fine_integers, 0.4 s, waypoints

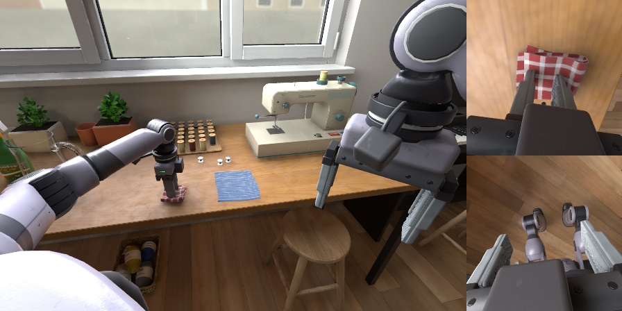R 402 27 1015, 0 0 -100, 0 -100 0, 94. L 466 524 766, 0 0 -100, -82 -58 0, 26. Camera 132 51 1230, 70 49 -52, 57 -82 0
40239,2666,101478,-31413,2,-12,9400,46612,52358,76628,-27884,14457,-44,2579

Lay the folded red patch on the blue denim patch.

40267,2683,101468,-31416,5,-10,9400,46024,51581,76418,-25955,17830,28,2571
